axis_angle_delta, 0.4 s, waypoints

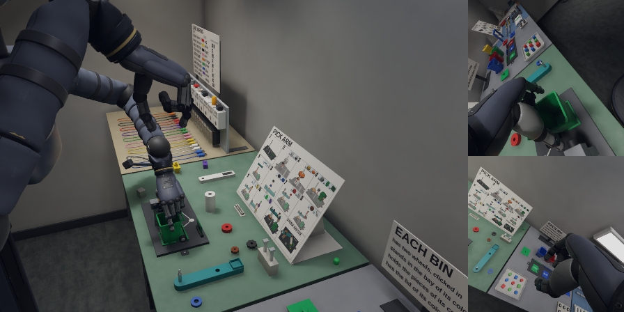R 421 -301 557, 0 0 -100, 98 19 0, 23, tips 14 21 124, 15 74 125, 6 43 74, -10 40 66, -21 39 59. L 395 51 92, 3 1 -100, -21 98 1, 68, tips 15 10 124, 15 -103 125, 6 -43 74, -10 -41 65, -21 -39 60. Base. Camera 426 -872 788, 17 87 -47, 98 -18 1

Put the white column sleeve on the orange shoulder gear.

right position: 0.0 0.0 0.0; gripper: 2.3; thumb: 0.0 0.0 0.0; index: 0.0 0.0 0.0; middle: 0.0 0.0 -0.1; ring: 0.0 0.0 0.0; little: 0.0 0.0 0.0
left position: 2.1 2.1 5.5; rotation: -0.31 0.40 0.86 7.5; gripper: 6.8; thumb: 0.0 0.0 0.0; index: 0.0 0.1 0.0; middle: 0.0 0.0 -0.1; ring: 0.0 0.0 0.0; little: 0.0 0.0 0.0
base: 0.0 0.0 0.0
